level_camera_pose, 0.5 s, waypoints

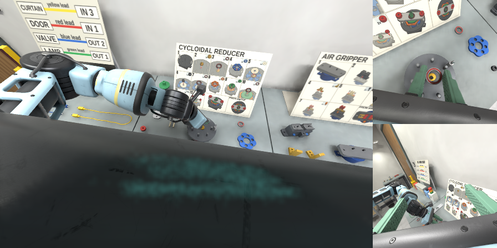R 312 75 207, -72 11 68, 69 11 71, 110. L 71 456 318, 50 80 33, 55 0 -84, 30. Base. Camera 1429, 0 84 54, 100 0 0
R578519302428511568569511571110 L518614330550580533555500416030 B500500500

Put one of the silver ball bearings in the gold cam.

L519621329550580533555500416000
